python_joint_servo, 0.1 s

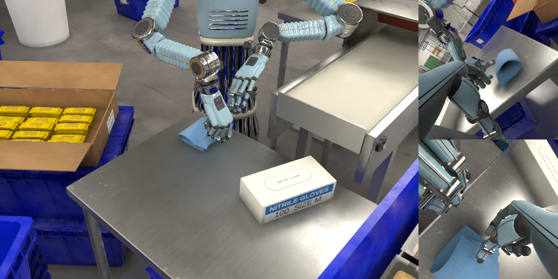R joints 56 30 -44 75 56 -83 -4, 548 -78 53, -40 -43 -81, 55 59 -59, 19, tips 17 58 128, 16 118 127, 7 69 81, -10 63 71, -21 60 62. L joints 43 55 -67 133 11 -62 50, 427 34 93, 11 13 -98, -76 65 0, 108, tips 16 -23 126, 25 -155 128, 7 -155 127, -11 -156 122, -28 -156 103. Torso joints 388. Camera 1676 -139 881, -79 3 -61, 4 100 0
right.servo_j([0.972, 0.527, -0.775, 1.314, 0.980, -1.448, -0.070])
right.gripper.move(0.019)
right.move_thumb(0.017, 0.058, 0.128)
right.move_index(0.016, 0.118, 0.127)
right.move_middle(0.007, 0.069, 0.081)
right.move_ring(-0.010, 0.063, 0.071)
right.move_little(-0.021, 0.060, 0.062)
left.servo_j([0.751, 0.959, -1.175, 2.323, 0.200, -1.074, 0.872])
left.gripper.move(0.108)
left.move_thumb(0.016, -0.023, 0.126)
left.move_index(0.025, -0.155, 0.128)
left.move_middle(0.007, -0.155, 0.127)
left.move_ring(-0.011, -0.156, 0.122)
left.move_little(-0.028, -0.156, 0.103)
torso.move(0.388)

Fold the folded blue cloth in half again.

right.servo_j([0.960, 0.529, -0.776, 1.323, 0.971, -1.433, -0.068])
right.move_thumb(0.016, 0.058, 0.128)
right.move_index(0.016, 0.119, 0.127)
right.move_middle(0.007, 0.069, 0.082)
right.move_ring(-0.010, 0.063, 0.072)
right.move_little(-0.020, 0.061, 0.062)
left.servo_j([0.751, 0.960, -1.174, 2.322, 0.201, -1.071, 0.872])
left.move_index(0.025, -0.155, 0.127)
left.move_middle(0.006, -0.155, 0.127)
